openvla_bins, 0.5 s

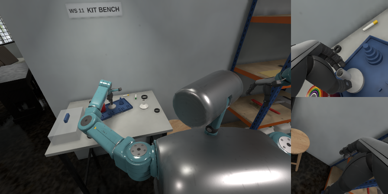R 586 5 682, 4 84 53, -7 -53 85, 96, tips 15 -12 123, 21 106 124, 4 106 125. L -265 34 1001, 6 82 57, 40 50 -77, 33, tips 15 -22 125, 23 -69 126, 6 -69 126. Base. Camera 616, -4 -84 -53

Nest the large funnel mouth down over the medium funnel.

128 128 128 128 128 128 255 128 128 128 128 128 128 128 128 128 128 126 127 128 128 128 117 128 127 128 128 128 127 128 127 128 128 128 128
